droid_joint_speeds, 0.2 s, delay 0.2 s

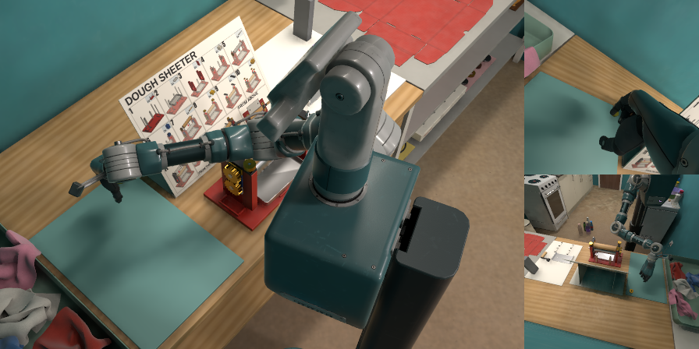R joints 39 23 -51 88 8 -86 71, 610 -110 119, 0 0 -100, 88 -47 0, 29, tips 15 16 124, 15 77 126, 6 43 74, -10 41 66, -21 39 60. Torso joints 844. Base. Camera -39 460 1220, 25 -55 -80, -91 -41 0

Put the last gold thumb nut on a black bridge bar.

[0.10, -0.13, 0.07, -0.57, -0.07, 0.16, 0.19, 0.69, 0.000, 0.000, 0.000, 0.000, 0.000, 0.000, 0.000, 0.000, 0.000, 0.000, 0.000, 0.000, 0.000, 0.000, 0.000, -0.003, 0.000, 0.000, 0.00]
